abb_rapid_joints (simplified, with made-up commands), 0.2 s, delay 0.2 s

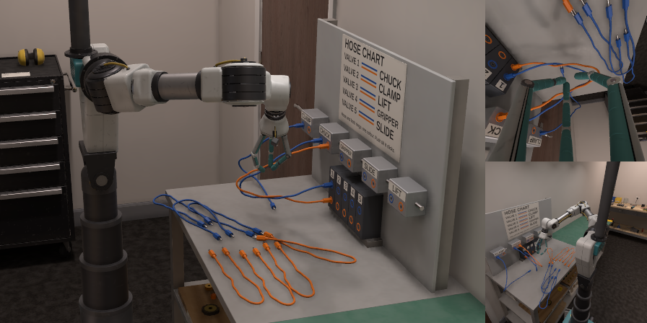R joints 106 48 -116 125 92 -50 -59, 508 -64 184, 9 38 -92, -69 69 22, 14, tips 0 -7 200, 23 14 199, -5 4 200. Torso joints 457. Base. Camera -233 -2191 1025, 28 90 -34, 96 -29 1
MoveAbsJ [106.1,48.5,-115.7,125.2,91.9,-49.9,-59.5], v10, fine, tool0;
g_MoveTo 13.7;
Set_thumb [0.0,-6.9,199.8];
Set_index [22.9,13.7,199.4];
Set_middle [-5.1,3.6,199.8];
Set_torso [457.3];
Set_base [0.0,0.0,0.0];

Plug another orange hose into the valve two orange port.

MoveAbsJ [101.0,49.4,-114.8,115.0,105.8,-61.1,-100.7], v300, fine, tool0;
g_MoveTo 13.2;
Set_thumb [0.0,-6.7,199.5];
Set_index [22.8,13.7,199.3];
Set_middle [-5.2,3.0,199.8];
Set_base [0.0,-0.1,0.0];
